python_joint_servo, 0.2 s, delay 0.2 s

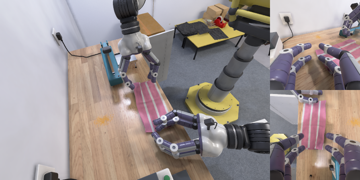R joints 101 39 -97 81 -70 69 -118, 861 -224 933, 16 39 -91, 93 -37 0, 89, tips 29 -58 234, 29 57 234, -29 58 234, -29 -58 235. L joints 64 32 -68 85 -103 19 -102, 982 26 906, 62 -75 -24, -78 -63 -4, 28, tips 29 27 234, 29 -27 235, -29 -27 235, -29 27 235. Torso joints 529. Camera 1152 144 1469, -34 -51 -79, -76 64 -8
right.servo_j([1.763, 0.674, -1.689, 1.419, -1.227, 1.204, -2.060])
right.gripper.move(0.089)
right.move_thumb(0.029, -0.058, 0.234)
right.move_index(0.029, 0.057, 0.234)
right.move_middle(-0.029, 0.058, 0.234)
right.move_ring(-0.029, -0.058, 0.235)
left.servo_j([1.117, 0.565, -1.187, 1.481, -1.800, 0.330, -1.784])
left.gripper.move(0.028)
left.move_thumb(0.029, 0.027, 0.234)
left.move_index(0.029, -0.027, 0.235)
left.move_middle(-0.029, -0.027, 0.235)
left.move_ring(-0.029, 0.027, 0.235)
torso.move(0.529)

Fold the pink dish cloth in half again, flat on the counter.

right.servo_j([1.765, 0.684, -1.690, 1.444, -1.237, 1.191, -2.046])
right.gripper.move(0.053)
right.move_thumb(0.029, -0.037, 0.234)
right.move_index(0.029, 0.038, 0.235)
right.move_middle(-0.029, 0.038, 0.235)
right.move_ring(-0.029, -0.037, 0.235)
left.servo_j([1.117, 0.565, -1.188, 1.480, -1.801, 0.329, -1.787])
left.move_index(0.029, -0.027, 0.234)
left.move_ring(-0.029, 0.028, 0.235)
